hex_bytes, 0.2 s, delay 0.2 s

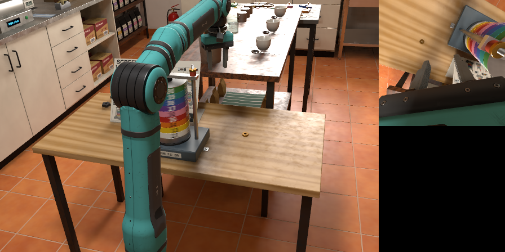R 76 531 1383, -1 100 0, -96 -1 -29, 48. Base. Camera 876, -3 49 87, 100 6 0

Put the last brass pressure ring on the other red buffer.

7D46DAA958008008008F5800800800
